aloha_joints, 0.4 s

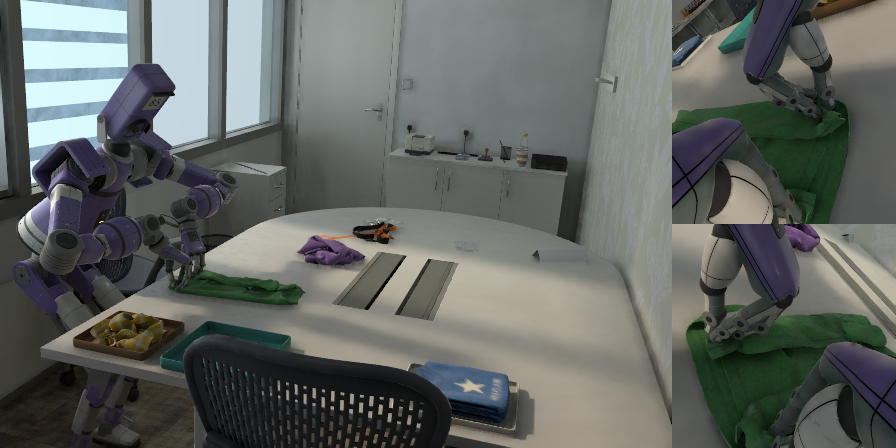R joints 75 54 -72 140 33 -69 42, 366 -75 23, -2 -2 -100, 76 65 -3, 0, tips 14 36 126, 19 51 126, 4 52 127, -13 47 122. L joints 93 48 -94 142 27 -71 60, 348 40 21, -2 2 -100, -77 64 3, 0, tips 13 -40 125, 19 -46 124, 4 -48 126, -13 -47 122. Torso joints 330. Base. Camera 1412 -1862 782, -28 93 -26, 95 30 6
[1.620, 0.829, -1.642, 2.474, 0.464, -1.237, 1.056, 0.00, 0.013, -0.040, 0.125, 0.019, -0.046, 0.124, 0.004, -0.048, 0.126, -0.013, -0.047, 0.122, 1.303, 0.948, -1.250, 2.451, 0.572, -1.199, 0.737, 0.00, 0.014, 0.036, 0.126, 0.019, 0.051, 0.126, 0.004, 0.052, 0.127, -0.013, 0.047, 0.122, 0.330, 0.000, 0.000, 0.000]

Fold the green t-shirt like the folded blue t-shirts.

[1.730, 0.800, -1.609, 2.451, 0.664, -1.278, 1.029, 0.00, 0.017, -0.064, 0.116, 0.019, -0.037, 0.119, 0.005, -0.041, 0.122, -0.013, -0.046, 0.122, 1.399, 0.905, -1.216, 2.433, 0.731, -1.307, 0.721, 0.00, 0.017, 0.063, 0.116, 0.019, 0.037, 0.120, 0.005, 0.043, 0.122, -0.013, 0.047, 0.122, 0.330, 0.000, 0.000, 0.000]
